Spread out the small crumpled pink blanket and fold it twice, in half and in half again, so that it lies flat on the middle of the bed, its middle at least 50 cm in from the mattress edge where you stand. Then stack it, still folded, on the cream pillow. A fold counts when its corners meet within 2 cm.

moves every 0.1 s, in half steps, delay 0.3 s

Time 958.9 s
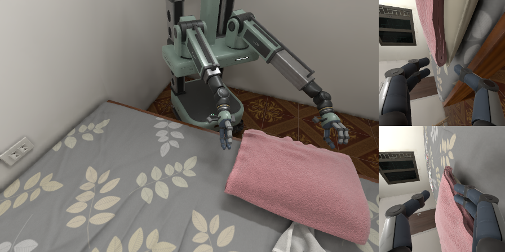C547 R537657371510532406495595531046t500468645i512531646m488531646e522629450 L666668382498530405500595530046t500532645i512469646m488470646e652641459

R515506515506456506500
R517510521506456506500
R521512527506454506500
R524514531506454504500
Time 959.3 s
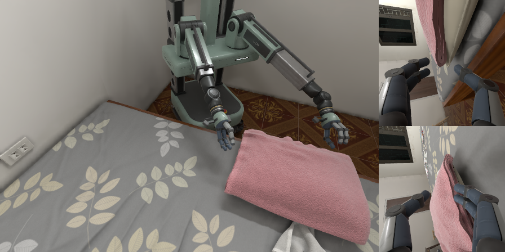C547 R539658371529535411485594532046t500468645i512531646m488531646e516628448 L666668382498530405500595530046t500532645i512469646m488470646e652641459

R526516537508454504500
R528518541508456504500
R530518545508456504500
R530518547508456504500
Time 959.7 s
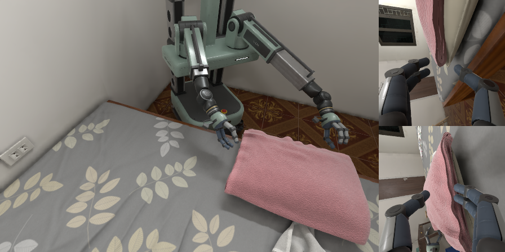C547 R544660376553540425472592529046t500468645i512531646m488531646e507627445 L666668382498530405500595530046t500532645i512469646m488470646e652641459

R530518549508458502500
R530520549508460502500
R530520549508462500500
R528518545506466500500
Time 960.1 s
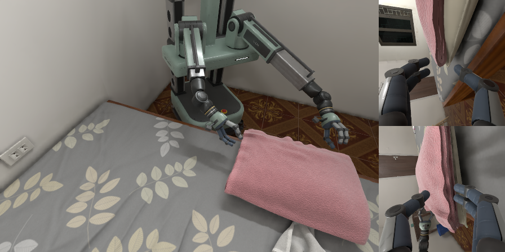C547 R549663383567544440464590525046t500468645i512531646m488531646e505628443 L666668382498530405500595530046t500532645i512469646m488470646e652641459

R520512531504476500500
hold
hold
hold
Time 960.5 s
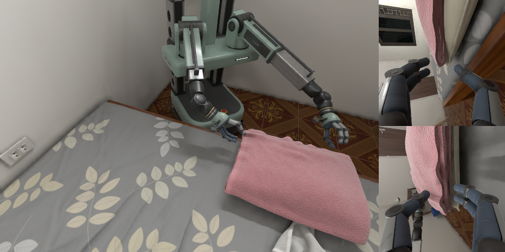C547 R554667392578546459458589520046t500468645i512531646m488531646e504630441 L666668382498530405500595530046t500532645i512469646m488470646e652641459

hold
R512500493
R523500487
R533502482
